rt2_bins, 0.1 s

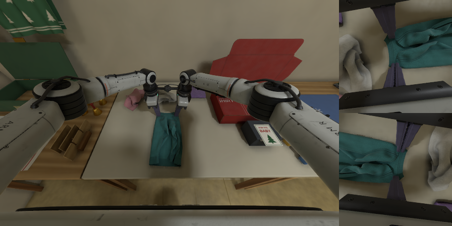R 588 -43 17, 0 16 -99, 100 -1 0, 0. L 591 68 17, 1 -11 -99, -100 1 -1, 2. Base. Head 0 50. Camera 146 0 552, 64 0 -76, 0 -100 0

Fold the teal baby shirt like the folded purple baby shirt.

0 128 128 130 127 127 128 254 128 128 128 128 128 128 253 128 128 128 128 128
